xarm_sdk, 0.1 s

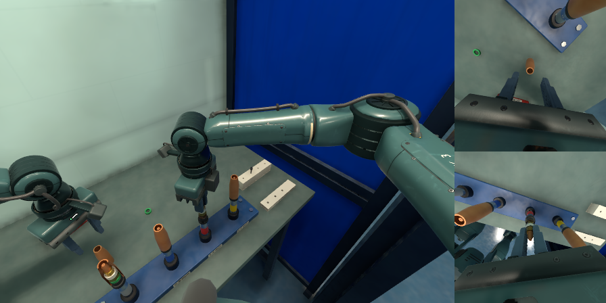R 423 21 181, 0 0 -100, 91 -40 0, 13. L 390 290 132, 0 0 -100, -87 50 0, 46. Base. Camera 114 -9 598, 77 -9 -64, -11 -99 0
right.set_servo_cartesian([422.9, 20.5, 180.9, 179.9, 0.1, 66.1])
right.set_gripper_position(102)
left.set_servo_cartesian([390.2, 289.5, 131.7, 179.9, 0.1, -119.9])
left.set_gripper_position(354)
base.move(0.0, 0.0, 0.0)

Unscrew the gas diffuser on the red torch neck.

right.set_servo_cartesian([423.0, 20.4, 180.7, 179.9, 0.1, 66.5])
right.set_gripper_position(53)
left.set_servo_cartesian([390.0, 289.3, 131.9, 179.9, 0.1, -119.9])
base.move(-0.1, -0.1, 0.0)
